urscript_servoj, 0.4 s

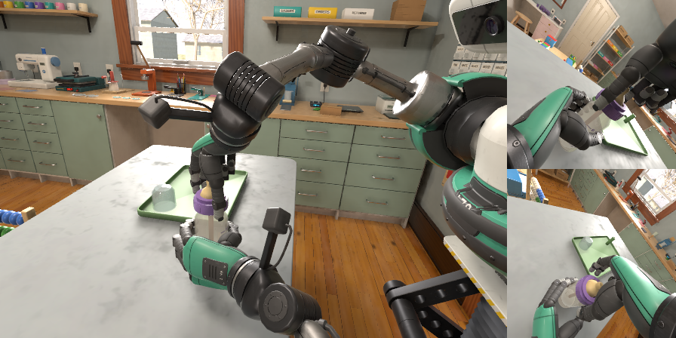R joints 128 3 -105 80 -94 103 -55, 550 19 943, 0 0 -100, 59 -81 0, 77, tips 15 1 124, 24 92 125, 6 92 125, -10 41 64, -21 39 56. L joints 39 49 -47 120 7 -20 127, 550 15 883, 23 -96 -18, -97 -23 -2, 47, tips 15 -14 124, 21 -75 125, 4 -76 125, -12 -78 122, -27 -87 110. Torso joints 155. Base. Camera 423 410 1174, 13 -91 -39, -99 -16 5
servoj([2.2281, 0.0494, -1.8347, 1.3973, -1.6468, 1.8064, -0.9661]) # right
rq_move(51) # right
set_thumb([0.015, 0.001, 0.124]) # right
set_index([0.024, 0.092, 0.125]) # right
set_middle([0.006, 0.092, 0.125]) # right
set_ring([-0.010, 0.041, 0.064]) # right
set_little([-0.021, 0.039, 0.056]) # right
servoj([0.6847, 0.8491, -0.8186, 2.0887, 0.1282, -0.3501, 2.2150]) # left
rq_move(131) # left
set_thumb([0.015, -0.014, 0.124]) # left
set_index([0.021, -0.075, 0.125]) # left
set_middle([0.004, -0.076, 0.125]) # left
set_ring([-0.012, -0.078, 0.122]) # left
set_little([-0.027, -0.087, 0.110]) # left
set_torso([0.155])
set_base([0.000, 0.000, 0.0000])

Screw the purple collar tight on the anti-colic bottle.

servoj([2.2361, 0.3520, -1.7872, 1.7543, -1.8435, 1.3983, -1.5842]) # right
rq_move(53) # right
set_ring([-0.010, 0.041, 0.066]) # right
set_little([-0.021, 0.039, 0.059]) # right
servoj([0.6901, 0.8508, -0.8206, 2.0925, 0.1340, -0.3575, 2.2154]) # left
rq_move(170) # left
set_thumb([0.015, -0.048, 0.115]) # left
set_index([0.020, -0.055, 0.121]) # left
set_middle([0.004, -0.062, 0.121]) # left
set_ring([-0.013, -0.073, 0.121]) # left
set_little([-0.028, -0.088, 0.110]) # left
set_torso([0.153])
